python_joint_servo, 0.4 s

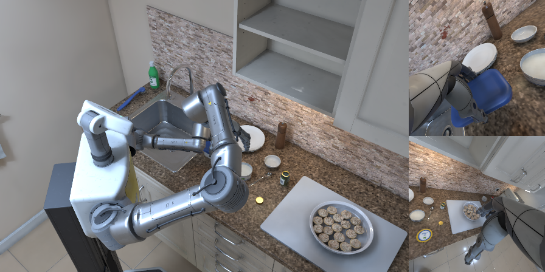R joints 116 37 -66 101 -95 98 -91, 483 69 537, 0 0 -100, 100 0 0, 104, tips 9 -10 133, 25 112 135, 7 113 135, -11 113 131. L joints -4 41 -9 116 6 -85 65, 496 496 73, 1 0 -100, -72 -70 -1, 91, tips 10 3 134, 25 -104 136, 7 -105 135, -11 -106 131. Torso joints 925. Camera 335 -896 1527, 5 72 -70, 99 -10 -3
right.servo_j([2.021, 0.647, -1.150, 1.770, -1.664, 1.711, -1.593])
right.gripper.move(0.104)
right.move_thumb(0.009, -0.010, 0.133)
right.move_index(0.025, 0.112, 0.135)
right.move_middle(0.007, 0.113, 0.135)
right.move_ring(-0.011, 0.113, 0.131)
left.servo_j([-0.067, 0.708, -0.159, 2.030, 0.101, -1.479, 1.135])
left.gripper.move(0.091)
left.move_thumb(0.010, 0.003, 0.134)
left.move_index(0.025, -0.104, 0.136)
left.move_middle(0.007, -0.105, 0.135)
left.move_ring(-0.011, -0.106, 0.131)
torso.move(0.925)

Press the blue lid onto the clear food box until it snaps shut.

right.servo_j([2.020, 0.646, -1.151, 1.768, -1.665, 1.711, -1.594])
left.servo_j([-0.062, 0.691, -0.179, 2.010, 0.078, -1.465, 1.143])
left.gripper.move(0.077)
left.move_thumb(0.012, -0.043, 0.131)
left.move_index(0.024, -0.079, 0.137)
left.move_middle(0.006, -0.091, 0.135)
left.move_ring(-0.012, -0.099, 0.132)
